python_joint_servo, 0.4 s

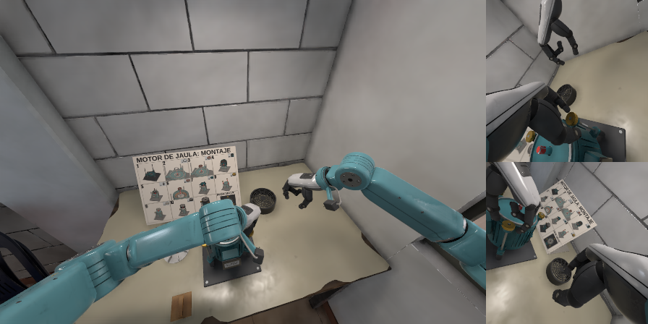R joints 46 50 -44 115 60 -68 8, 469 -189 987, 0 1 -100, 75 66 0, 23, tips 15 20 124, 15 73 126, 6 43 74. L joints 48 15 -68 119 21 -91 48, 383 -32 957, 0 0 -100, -86 51 0, 23, tips 15 -20 124, 15 -73 125, 6 -44 75. Torso joints 365. Base. Camera 135 -3 1432, 77 -3 -63, -4 -100 0
right.servo_j([0.800, 0.873, -0.773, 2.006, 1.044, -1.195, 0.146])
right.gripper.move(0.023)
right.move_thumb(0.015, 0.020, 0.124)
right.move_index(0.015, 0.073, 0.126)
right.move_middle(0.006, 0.043, 0.074)
left.servo_j([0.833, 0.260, -1.182, 2.078, 0.369, -1.592, 0.843])
left.gripper.move(0.023)
left.move_thumb(0.015, -0.020, 0.124)
left.move_index(0.015, -0.073, 0.125)
left.move_middle(0.006, -0.044, 0.075)
torso.move(0.365)
base.move(0.000, 0.000, 0.000)

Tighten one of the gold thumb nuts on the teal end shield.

left.servo_j([0.833, 0.261, -1.181, 2.078, 0.367, -1.591, 0.844])
left.gripper.move(0.015)
left.move_thumb(0.016, -0.026, 0.124)
left.move_index(0.015, -0.068, 0.125)
left.move_middle(0.006, -0.044, 0.074)
